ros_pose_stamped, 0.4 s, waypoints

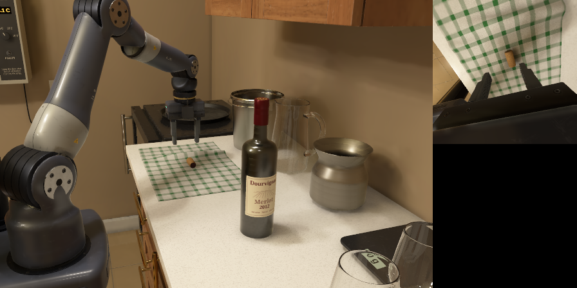R 440 341 91, 0 -1 -100, 100 -1 0, 59. Camera 171 -780 480, 29 90 -33, 95 -31 1
pose: {position: {x: 0.4397, y: 0.3410, z: 0.0909}, orientation: {x: 0.710, y: 0.704, z: -0.003, w: 0.002}}
gripper: {position: 0.0591}

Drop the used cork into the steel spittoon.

pose: {position: {x: 0.4568, y: 0.3376, z: 0.0236}, orientation: {x: 0.710, y: 0.705, z: -0.004, w: -0.002}}
gripper: {position: 0.0471}
